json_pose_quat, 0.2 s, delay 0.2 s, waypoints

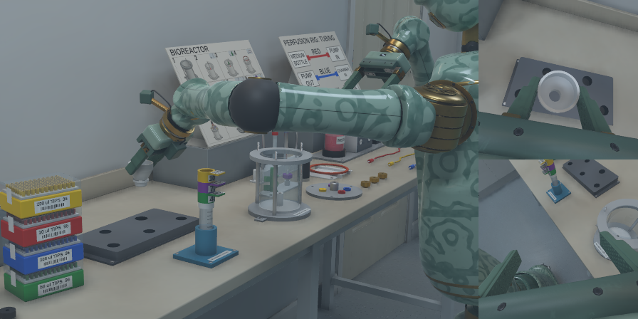R 377 -125 315, 27 71 -65, 92 -40 -5, 110. L 685 302 185, 69 -1 -72, -2 -100 0, 51. Base. Camera -327 1519 566, 52 -82 -23, -84 -54 2
{"right": {"position": [0.377, -0.125, 0.315], "rotation": [0.246, -0.766, -0.490, -0.335], "gripper": 0.110}, "left": {"position": [0.685, 0.302, 0.185], "rotation": [0.004, 0.927, -0.009, 0.374], "gripper": 0.051}, "base": [0.000, 0.000, 0.000]}

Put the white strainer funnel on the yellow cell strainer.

{"right": {"position": [0.377, -0.125, 0.316], "rotation": [0.245, -0.767, -0.489, -0.335]}, "left": {"position": [0.573, 0.275, 0.244], "rotation": [0.003, 0.930, -0.010, 0.368], "gripper": 0.041}}
